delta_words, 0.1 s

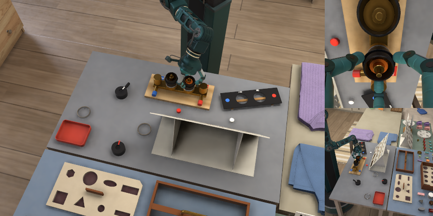R 74 1227 897, 0 100 0, 70 0 71, 55, tips 0 -36 152, 31 18 152, -31 18 152. Base. Camera 1321, -3 85 53, 100 3 0

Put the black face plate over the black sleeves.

R right 0 open 4t500499500i502502500m499501500 B500500500
